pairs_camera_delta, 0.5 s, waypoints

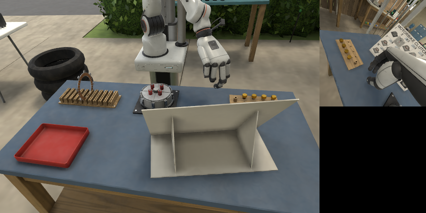R 246 -112 939, 8 77 63, 38 56 -73, 22, tips 21 45 176, 33 88 178, 9 88 178, -14 57 93, -30 55 84. Base. Camera 636, -7 -77 -64

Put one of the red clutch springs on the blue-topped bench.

position x=-187 y=-21 z=+7 rotation rx=-0.1 ry=-8.0 rz=-6.4 thumb thumb_x=+0 thumb_y=+0 thumb_z=+0 middle middle_x=+0 middle_y=+0 middle_z=+0 ring ring_x=+0 ring_y=+0 ring_z=+0 little little_x=+0 little_y=+0 little_z=+0 | base forward=+0 left=+0 turn_left=+0.0
